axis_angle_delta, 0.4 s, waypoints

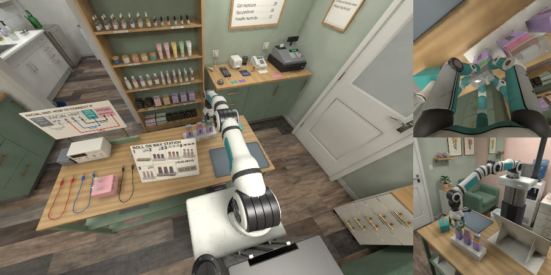R 781 -52 173, -7 -1 -100, 99 8 -7, 24, tips 0 -21 144, 28 -9 147, 12 16 144, -11 16 144, -28 -9 146. Base. Head -14 53. Camera 17 168 1002, 59 -15 -80, -25 -97 0

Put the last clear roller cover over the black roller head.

position: 0.0 0.0 -0.1; gripper: 3.4; thumb: 0.0 -0.7 0.1; index: 0.6 -0.2 0.0; middle: 0.5 0.6 0.1; ring: -0.5 0.7 0.1; little: -0.7 -0.2 0.0
base: 0.0 0.0 0.0
